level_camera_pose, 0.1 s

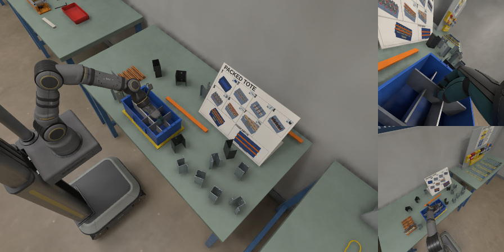R -139 953 620, 18 98 4, 65 -9 -76, 0, tips 12 34 104, 17 45 105, 4 45 105. Base. Camera 1031, 0 85 52, 100 0 0
R465738405518598504565491424000t500500500i500500500m500500500 B500500500

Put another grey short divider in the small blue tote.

R465740405t502514495i500490496m500495497
